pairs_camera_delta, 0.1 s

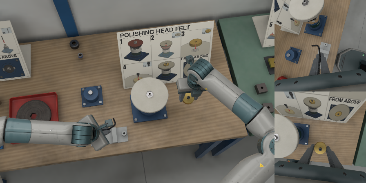R 218 26 1246, 0 37 93, 99 -10 4, 52. L -129 163 1212, 22 9 97, 54 82 -19, 5. Base. Camera 1313, 0 -37 -93

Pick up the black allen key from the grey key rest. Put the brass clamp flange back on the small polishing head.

R: position x=-24 y=-21 z=-48 rotation rx=-0.1 ry=+0.3 rz=+0.9 grip=-10 | L: position x=+13 y=-34 z=-41 rotation rx=-9.1 ry=+11.0 rz=-16.8 grip=-5 | base forward=+0 left=+0 turn_left=+0.0
